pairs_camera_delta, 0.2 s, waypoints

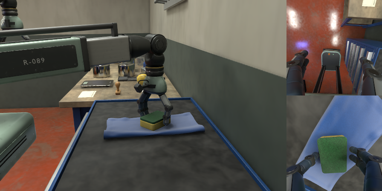R 39 74 790, 2 96 28, -71 -19 68, 78, tips 0 -49 145, 12 46 146, -12 46 147. L -562 -197 1023, 2 96 29, 100 -3 4, 126, tips 0 75 145, 12 -74 147, -12 -74 147. Camera 335, -2 -96 -29

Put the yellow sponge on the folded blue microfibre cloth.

R: position x=+0 y=-6 z=-1 grip=-1 thumb thumb_x=+0 thumb_y=+2 thumb_z=+0 index index_x=+0 index_y=+1 index_z=+0 middle middle_x=+0 middle_y=+0 middle_z=+0 | L: position x=+0 y=+0 z=+0
